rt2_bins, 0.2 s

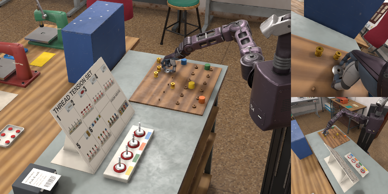R 278 -652 13, 18 11 -98, 53 -85 0, 18, tips 14 17 91, 14 59 92, 6 37 59, -8 34 53, -18 33 48. Base. Camera 834 1130 1127, -19 -80 -57, -97 25 -2

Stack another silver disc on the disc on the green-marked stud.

0 128 128 139 128 128 128 243 128 131 127 128 126 127 128 128 127 128 128 127 128 128 127 128 128 128
